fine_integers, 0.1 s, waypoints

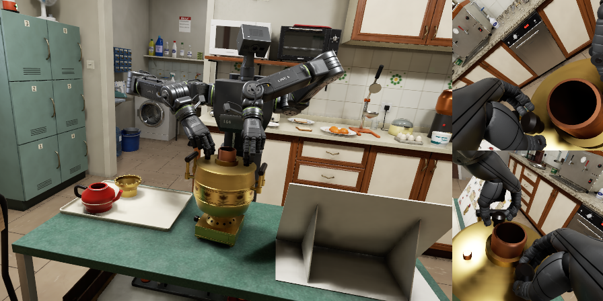R 554 -61 279, -23 30 -93, 80 59 0, 20, tips 12 24 104, 20 55 105, 4 56 104, -8 36 47, -18 35 42. L 567 61 278, -1 -1 -100, -97 -23 1, 35, tips 13 -16 105, 20 -63 105, 5 -65 105, -8 -33 54, -18 -33 48. Base. Camera 1371 96 532, -95 -12 -29, -15 99 8
55383,-6113,27925,-12534,-24858,-2462,1966,1197,2357,10396,1964,5528,10478,432,5638,10444,-817,3577,4682,-1838,3493,4235,56725,6069,27781,24561,-19411,-22,3544,1320,-1623,10451,1988,-6348,10508,535,-6505,10487,-787,-3341,5421,-1788,-3294,4791,0,0,0

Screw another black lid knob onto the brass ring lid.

55422,-6151,27948,-12429,-24919,-2425,572,1289,3905,9915,1865,4847,10286,525,4834,10218,-823,3590,4661,-1783,3403,4312,56652,5883,27905,28435,-13424,-71,1915,1220,-2222,10451,1989,-5211,10507,541,-5229,10510,-789,-3349,5469,-1786,-3293,4968,94,43,-1
